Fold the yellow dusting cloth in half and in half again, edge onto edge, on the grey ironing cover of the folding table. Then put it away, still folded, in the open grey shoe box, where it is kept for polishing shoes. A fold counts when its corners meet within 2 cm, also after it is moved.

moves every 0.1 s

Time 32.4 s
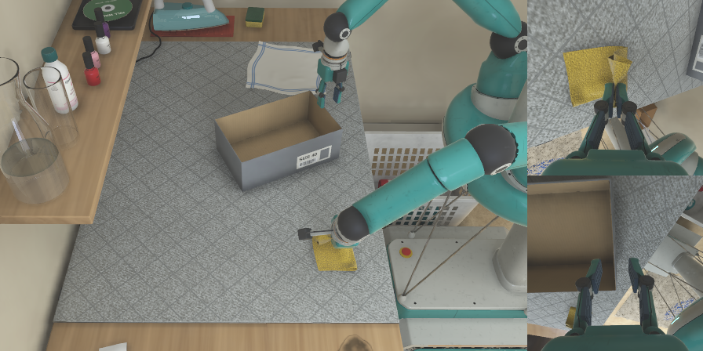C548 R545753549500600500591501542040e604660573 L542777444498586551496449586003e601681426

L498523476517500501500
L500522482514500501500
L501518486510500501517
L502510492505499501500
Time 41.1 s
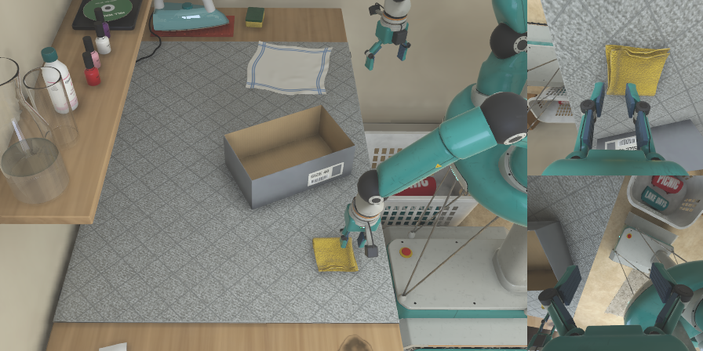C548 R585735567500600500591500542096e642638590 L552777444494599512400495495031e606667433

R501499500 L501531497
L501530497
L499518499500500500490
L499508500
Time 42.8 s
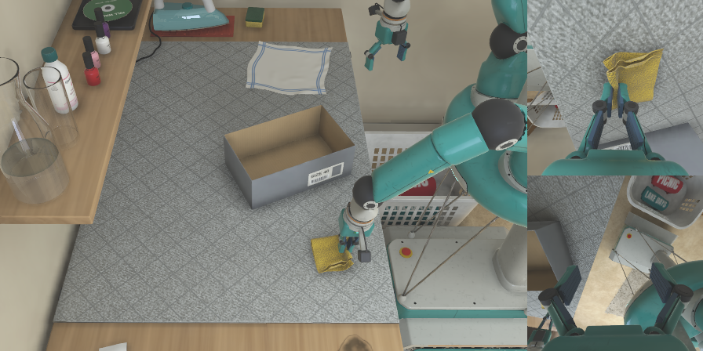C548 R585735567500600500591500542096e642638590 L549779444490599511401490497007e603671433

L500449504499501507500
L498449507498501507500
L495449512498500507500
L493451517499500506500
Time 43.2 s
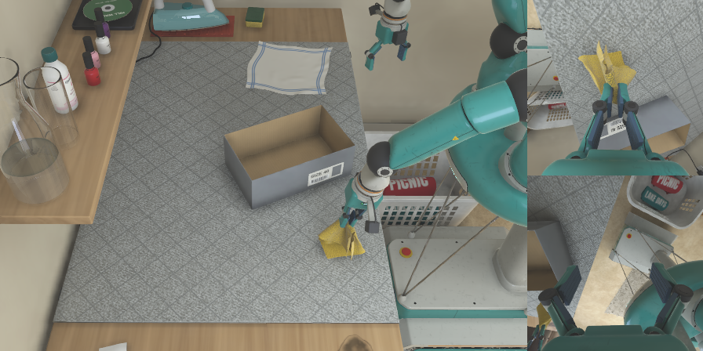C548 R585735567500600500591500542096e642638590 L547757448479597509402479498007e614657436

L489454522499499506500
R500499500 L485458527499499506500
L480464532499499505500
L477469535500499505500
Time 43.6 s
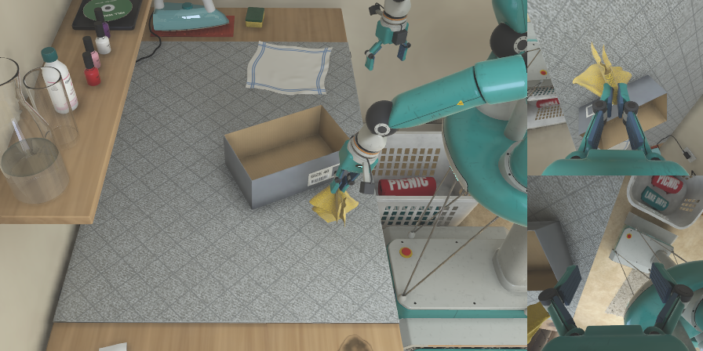C548 R585735567500600500591500542096e642638590 L540741460471596507404472497007e619650442

L475475538500499504500
L473479539500498504500
L470484540501497504500
L469487541501496504500
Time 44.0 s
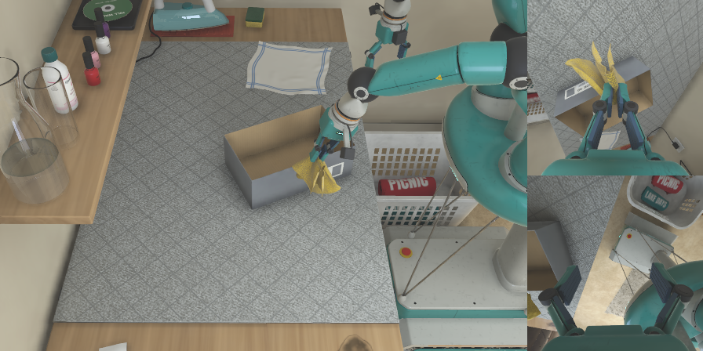C548 R585735567500600500591500542096e642638590 L528733477466594506406466493006e613651451

L469491541501495504500
L469495541501494504500
L468499541502493504500
L468503540502492503500
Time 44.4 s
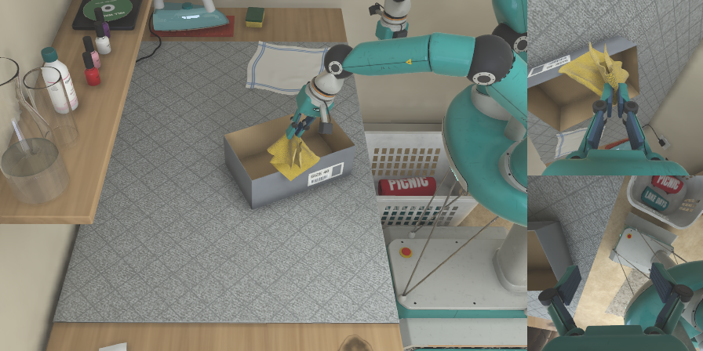C548 R585735567500600500591500542096e642638590 L515732494461592504409462484006e604658464

L469509539502490503500
L470515536502488503500
L476525529501487502500
L482533521501487500500
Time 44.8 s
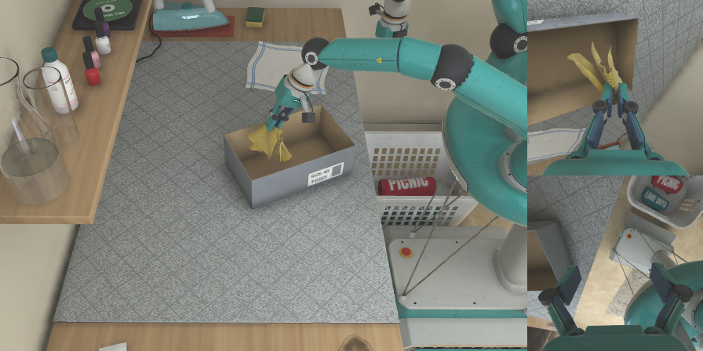C548 R585735567500600500591500542096e642638590 L504741509459591499414461468006e594674479

L490533511500491499500
L496527503500496499500
L500514500500499499500
hold
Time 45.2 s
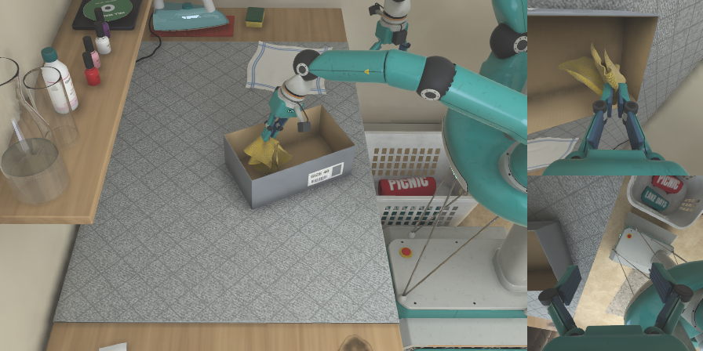C548 R585735567500600500591500542096e642638590 L502750510461592496415463462006e590684484

hold
hold
hold
hold
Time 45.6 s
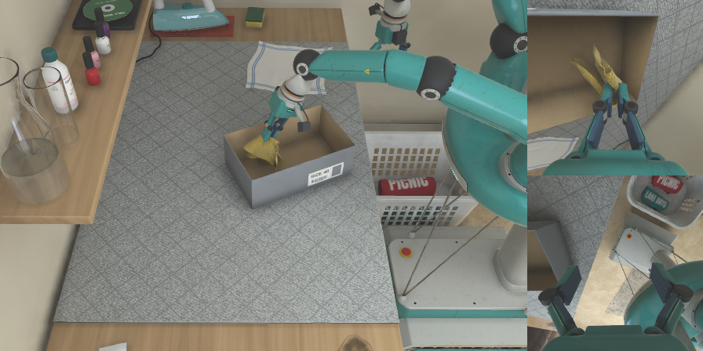C548 R585735567500600500591500542096e642638590 L502750510461592496415463462006e590684484

hold
hold
hold
hold
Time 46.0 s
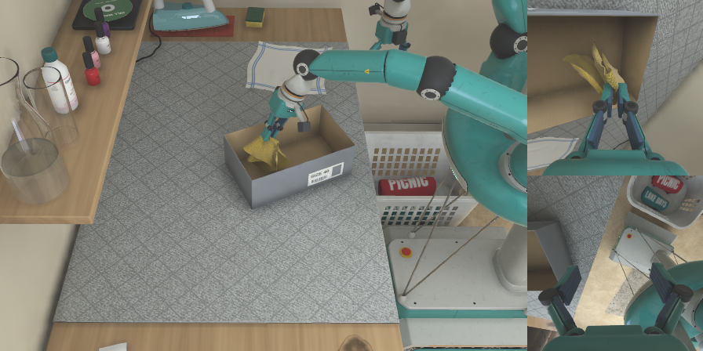C548 R585735567500600500591500542096e642638590 L502750510461592496415463462006e590684484

hold
hold
hold
hold
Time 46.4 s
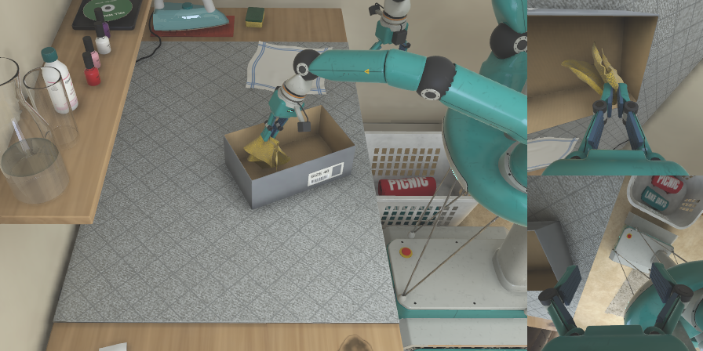C548 R585735567500600500591500542096e642638590 L502750510461592496415463462006e590684484

hold
hold
hold
hold
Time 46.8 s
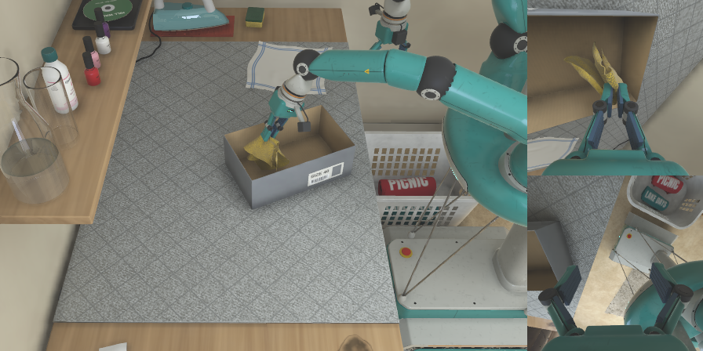C548 R585735567500600500591500542096e642638590 L502750510461592496415463462006e590684484

hold
hold
hold
hold
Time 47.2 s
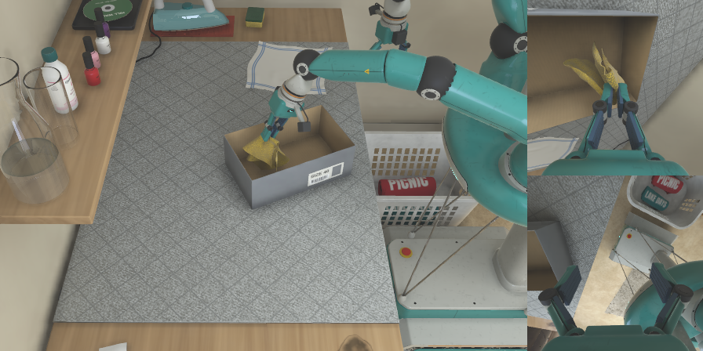C548 R585735567500600500591500542096e642638590 L502750510461592496415463462006e590684484

hold
hold
hold
hold
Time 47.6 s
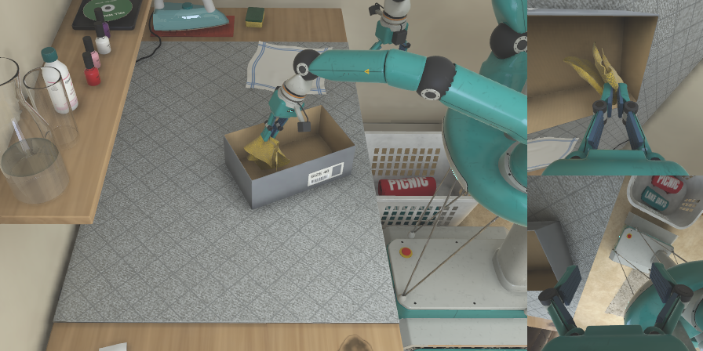C548 R585735567500600500591500542096e642638590 L502750510461592496415463462006e590684484

hold
hold
hold
hold
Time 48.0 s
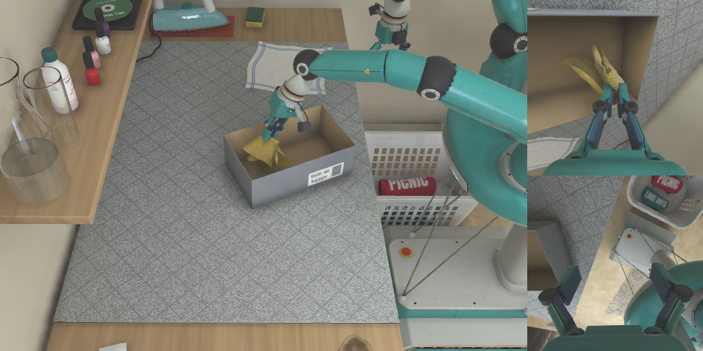C548 R585735567500600500591500542096e642638590 L502750510461592496415463462006e590684484

hold
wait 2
L501488499500502500500
L503475499500504500500
L505460499500504501500
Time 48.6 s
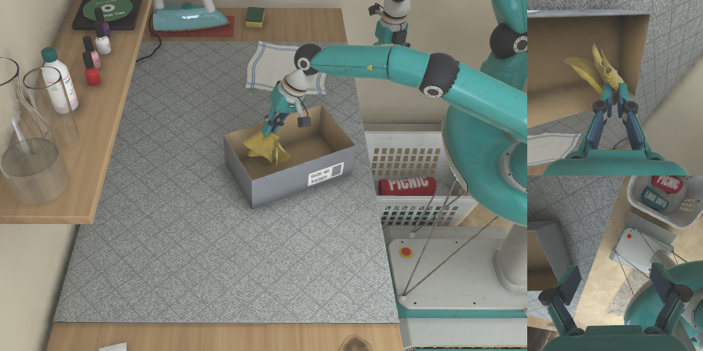C548 R585735567500600500591500542096e642638590 L503744510461592498414463465006e591682483

L506452499500503500500
L508448498500503500500
L511450494500505500500
L517458483500510500500
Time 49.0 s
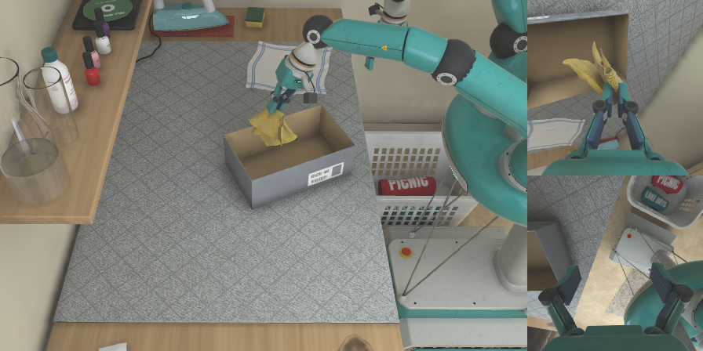C548 R585735567500600500591500542096e642638590 L506723508460592500412462471006e595672481

L523467472500515500500
L527479463500519499500
L529489459500522499500
L529501459500524500500
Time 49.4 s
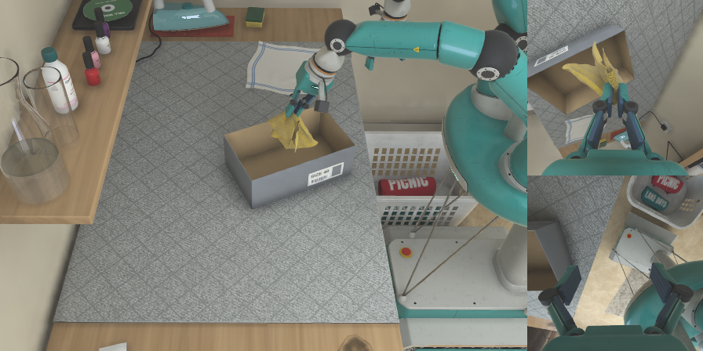C548 R585735567500600500591500542096e642638590 L517716492462592512407462498006e606656465

L528511460500524500500
L526523464500521499500
L522531469500517499500
L518538475499513500500
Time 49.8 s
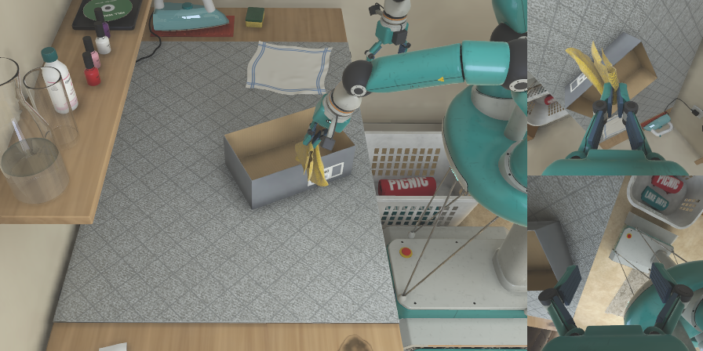C548 R585735567500600500591500542096e642638590 L527727478467592522411462524006e613652451

L515540478499510500500
L513539480500507500500
L509537481500505500500
L506533479
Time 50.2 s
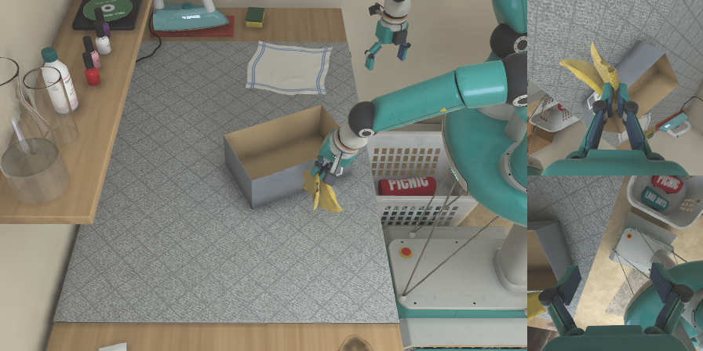C548 R585735567500600500591500542096e642638590 L531744469469592525413462533006e612655444

L503529476
L500524473
L499521471
L497517469
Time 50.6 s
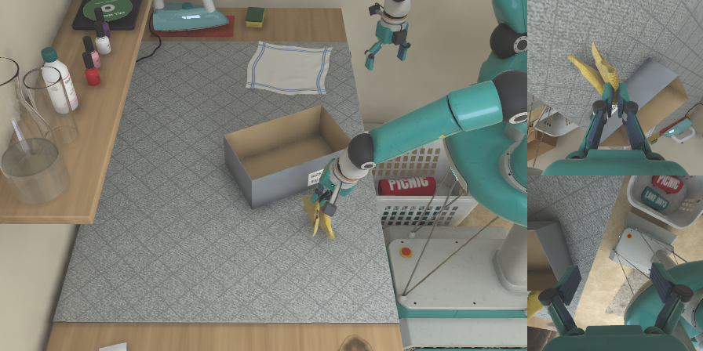C548 R585735567500600500591500542096e642638590 L531754459469592525413462533006e609660439

L497516468500500501500
L496514468500500502500
L496513468
L496512467500500501500
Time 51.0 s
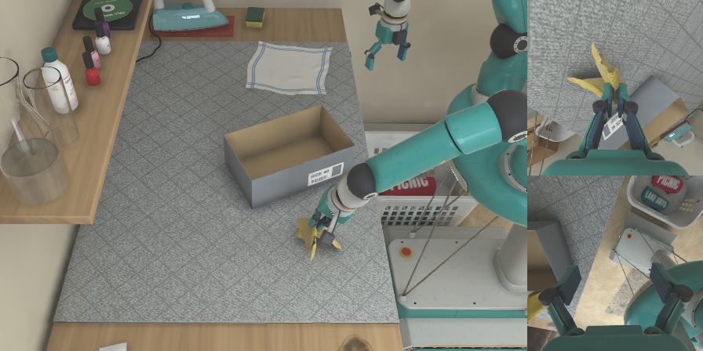C548 R585735567500600500591500542096e642638590 L529761444468591525414461533006e607666432

L496512468500500501500
L497510472
L498508477500500501500
L499504486
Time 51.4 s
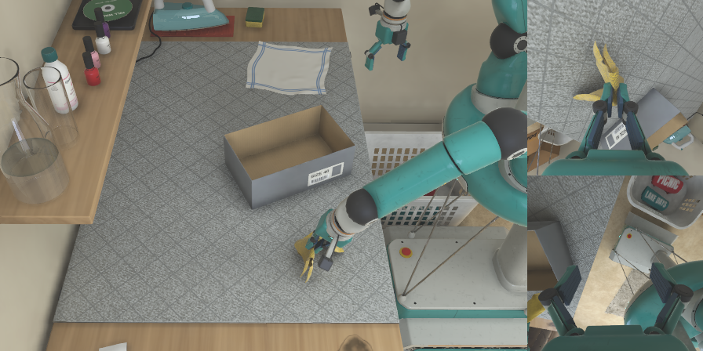C548 R585735567500600500591500542096e642638590 L527766432467591526415459533006e606672427

hold
hold
hold
hold
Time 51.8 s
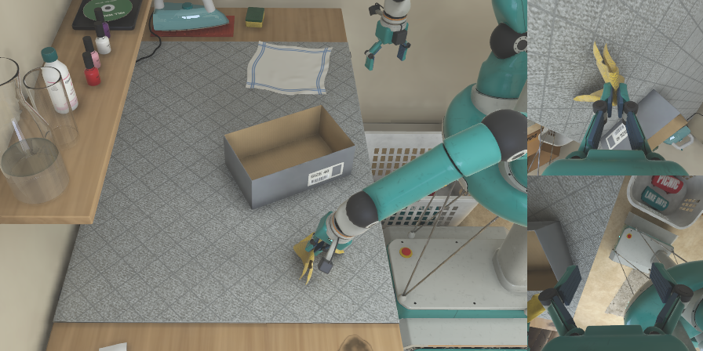C548 R585735567500600500591500542096e642638590 L527766432467591526415459533006e606672427

hold
hold
hold
hold
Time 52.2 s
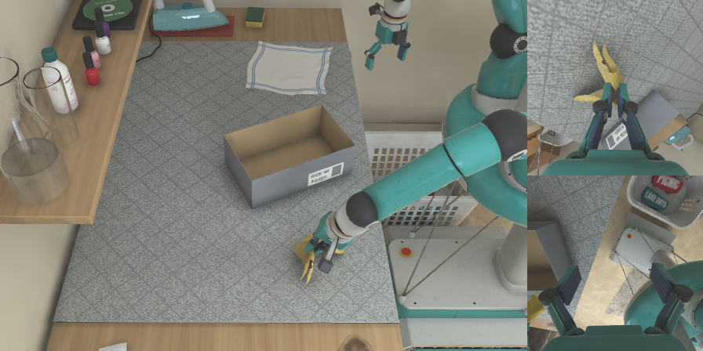C548 R585735567500600500591500542096e642638590 L527766432467591526415459533006e606672427

hold
hold
hold
hold
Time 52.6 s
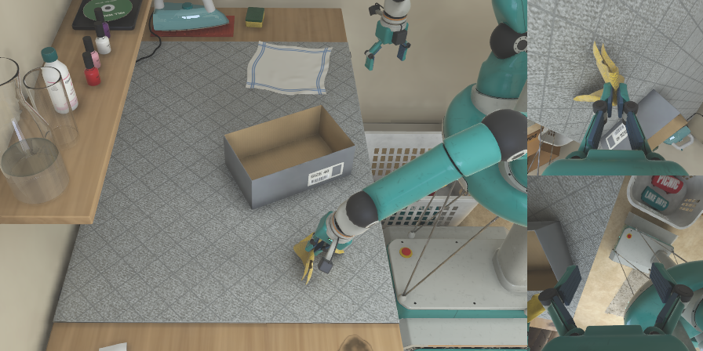C548 R585735567500600500591500542096e642638590 L527766432467591526415459533006e606672427

hold
hold
L496503496495499500500
L491509491490499501500
L488514489488500501500
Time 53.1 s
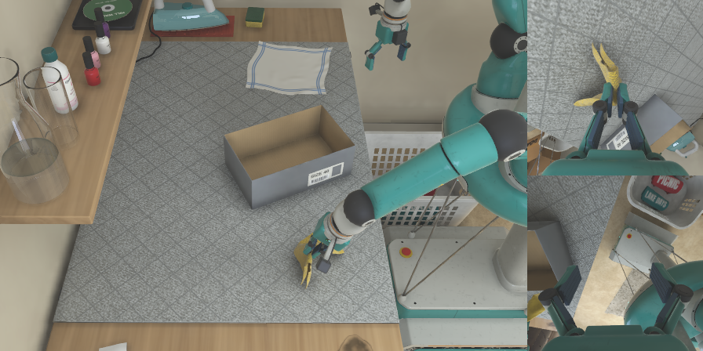C548 R585735567500600500591500542096e642638590 L525768430466592519415461535006e604674428

L487516487488500501500
L491516487488500501500
L495516486489499502500
L502515485494499503500
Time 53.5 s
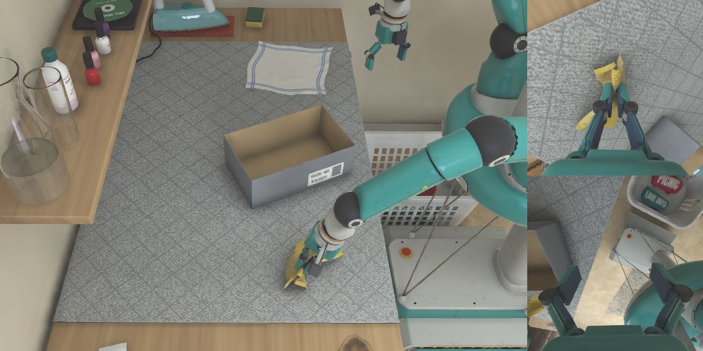C548 R585735567500600500591500542096e642638590 L521775425464593503415466541006e600679429

L509515483500499503500
L515513482505500502500
L519512481508501501500
L521512482511501500500
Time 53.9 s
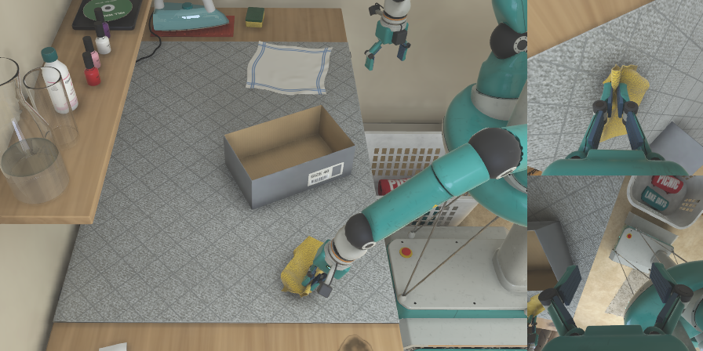C548 R585735567500600500591500542096e642638590 L526782417462592508416462539006e603681423

L521511483513501501500
L518509485514503503500
L513506488513504504516
L507501493508502503500
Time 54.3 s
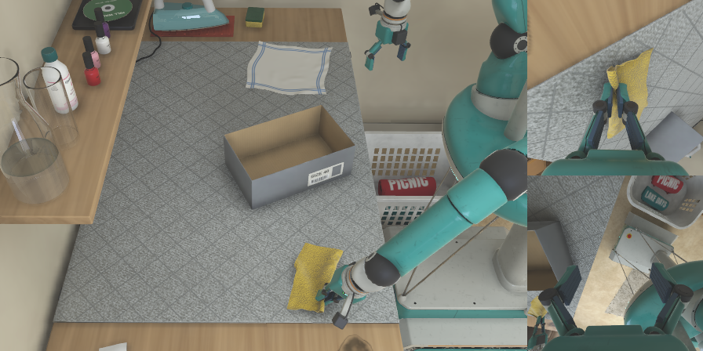C548 R585735567500600500591500542096e642638590 L534786411460588527419452533006e607687414

L503498498503501502500
L501496500
hold
hold
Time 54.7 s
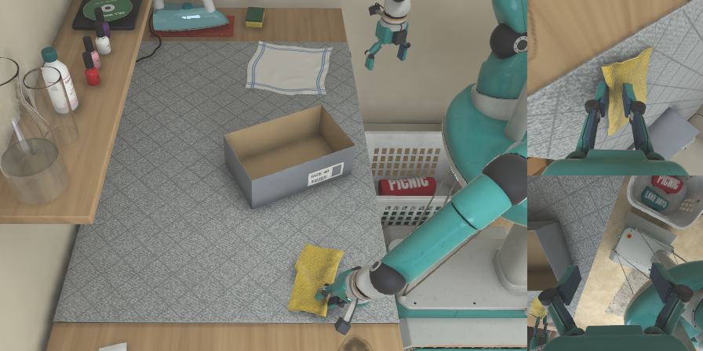C548 R585735567500600500591500542096e642638590 L534786410458586529420450533022e608687413

hold
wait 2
L500500500
L499501500500500500478
hold
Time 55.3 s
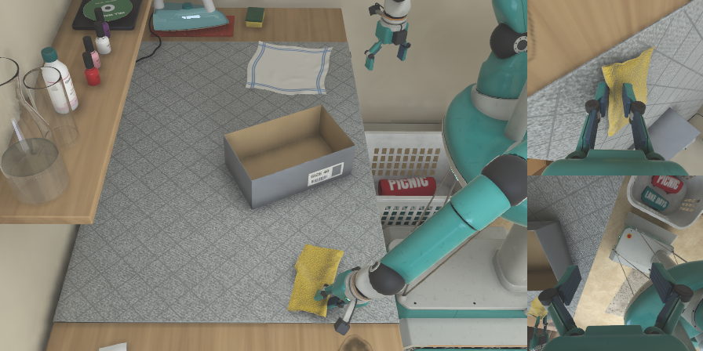C548 R585735567500600500591500542096e642638590 L534786410459586529420450533019e608688413

hold
L501499500
hold
hold
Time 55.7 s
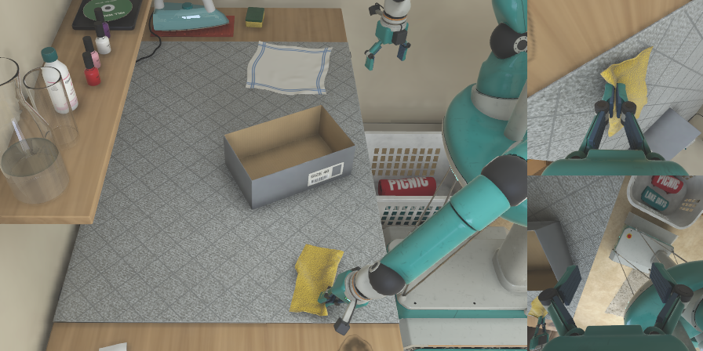C548 R585735567500600500591500542096e642638590 L534787410459586529420450533002e608688413

L500497501499500499500
L500491503496499497500
L498484505491498494500
L495479510485501490500
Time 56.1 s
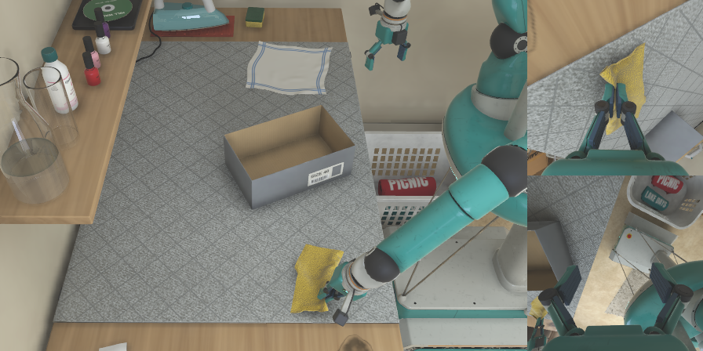C548 R585735567500600500591500542096e642638590 L533783412464591521416458536002e607684416

L492477513481504488500
L490475516478506487500
L490474519476509488500
L492475520474511491500
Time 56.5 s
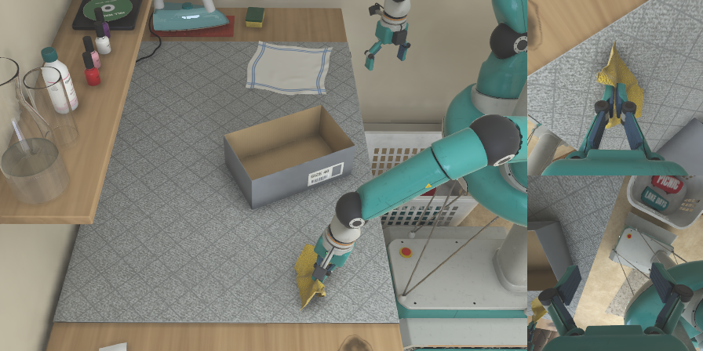C548 R585735567500600500591500542096e642638590 L529773419480598493417487554002e602677428

L494478520475512495500
L496482517480511497500
L498486513486509498500
L499492507492506499500
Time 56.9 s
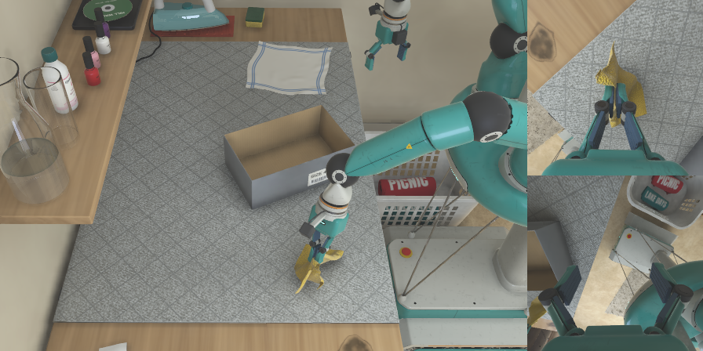C548 R585735567500600500591500542096e642638590 L528766426481594470426506567002e599672439

L500496503
hold
L501499500500500500500
hold
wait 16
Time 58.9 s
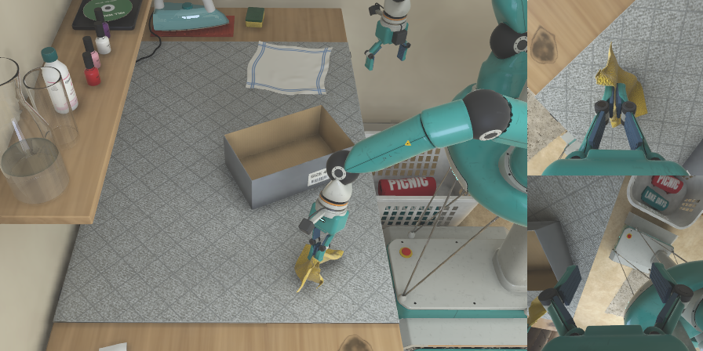C548 R585735567500600500591500542096e642638590 L528766426480593469427507567002e599672440

hold
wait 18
L495506498504503499500
L491514495509505497500
L492519490513503496500
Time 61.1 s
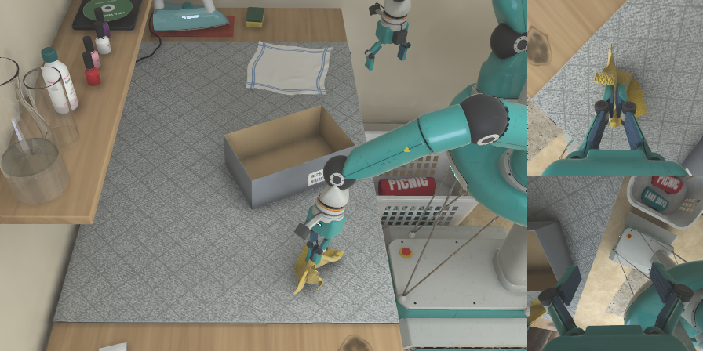C548 R585735567500600500591500542096e642638590 L526769425482595476429504570002e598675438

L496517488514499497500
L504512486514493499500
L511508485512489501500
L516506483510485502500
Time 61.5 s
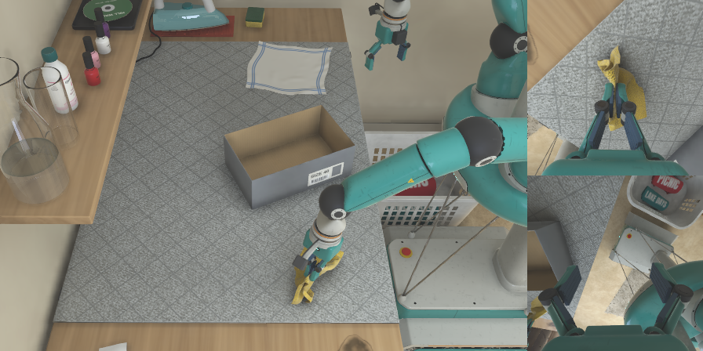C548 R585735567500600500591500542096e642638590 L527775420485599494423493564002e597682432

L520505483509483503500
L522505483508481504500
L524506485508480504500
L525507487508481504500
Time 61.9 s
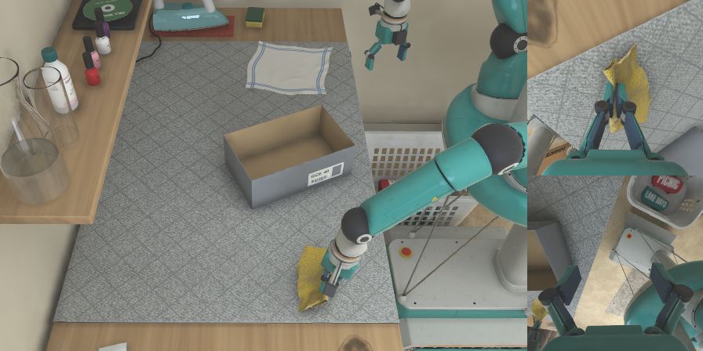C548 R585735567500600500591500542096e642638590 L535778413481598501410482539002e604679424

L526508489508482505500
L525509492508482505500
L524510494508483506500
L521510495507485506500
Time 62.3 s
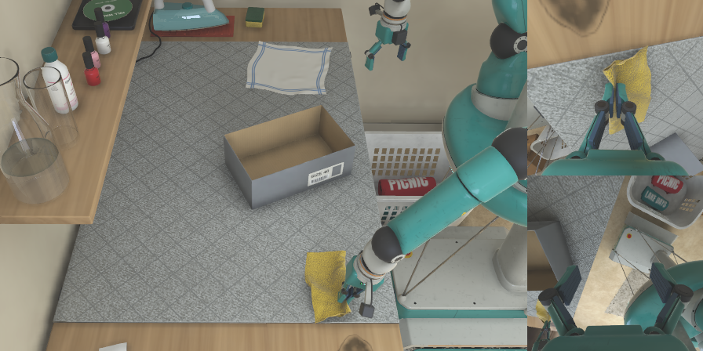C548 R585735567500600500591500542096e642638590 L546782409472596507405472512002e611675417

L519509497506488506500
L514506498504491505500
L510505499502493504500
L505503500501496503500
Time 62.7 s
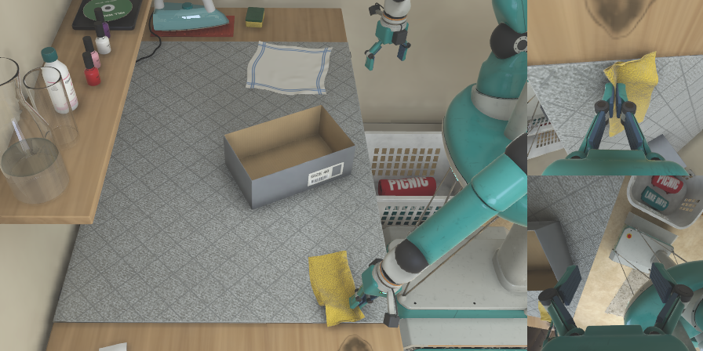C548 R585735567500600500591500542096e642638590 L551786407465593509406465497002e615674414

hold
L501498500
hold
hold
